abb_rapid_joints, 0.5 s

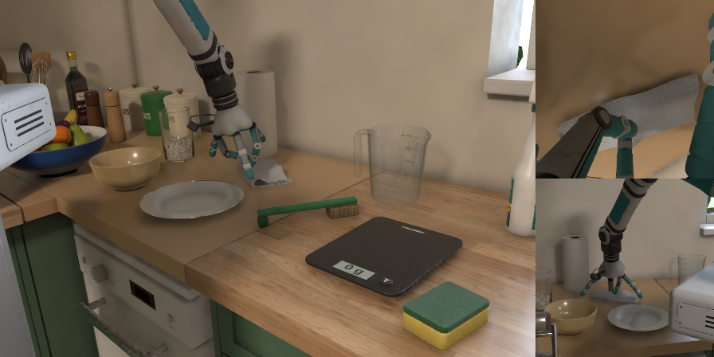R joints 27 62 76 -14 33 46, 652 -337 37, 11 -20 -97, 46 -86 23, 77, tips 0 10 133, 112 -36 129, 67 93 131, -9 12 148, -111 -36 130. Torso joints 863. Camera -507 -408 390, 95 1 -32, -1 -100 -5
MoveAbsJ [27.0,61.6,75.7,-13.9,32.7,46.2], vmax, fine, tool0;
g_MoveTo 76.9;
Set_thumb [0.0,9.9,132.8];
Set_index [111.5,-36.3,129.5];
Set_middle [67.1,92.7,131.1];
Set_ring [-8.7,12.3,147.7];
Set_little [-110.7,-36.1,129.8];
Set_torso [862.7];

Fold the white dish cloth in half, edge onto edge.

MoveAbsJ [27.0,61.6,75.6,-13.8,32.7,46.2], vmax, fine, tool0;
g_MoveTo 90.0;
Set_thumb [0.0,-13.8,146.4];
Set_index [112.1,-36.7,129.3];
Set_middle [68.7,94.7,128.8];
Set_ring [-18.4,25.7,146.3];
Set_little [-111.6,-36.5,128.9];
